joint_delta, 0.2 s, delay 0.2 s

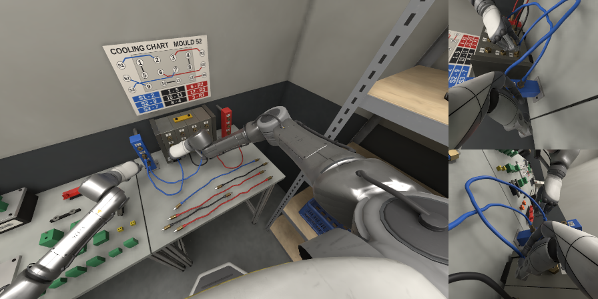R joints 71 29 -105 70 13 5 27, 726 52 79, 52 17 -83, -15 98 11, 0, tips 18 40 122, 19 61 124, 7 48 69, -11 47 61. L joints 19 42 -37 105 13 -45 -15, 680 275 94, 57 34 -75, -55 84 -4, 11, tips 16 -31 122, 18 -71 124, 7 -47 81, -11 -43 71. Torso joints 874. Base. Camera 132 -25 713, 65 -22 -73, -32 -95 0

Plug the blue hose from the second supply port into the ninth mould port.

R503490494478507514500500t503524489i505478486m500501499r500500500 L502500499497502502499499t500500500i500500500m500500500r500499499 B500500500
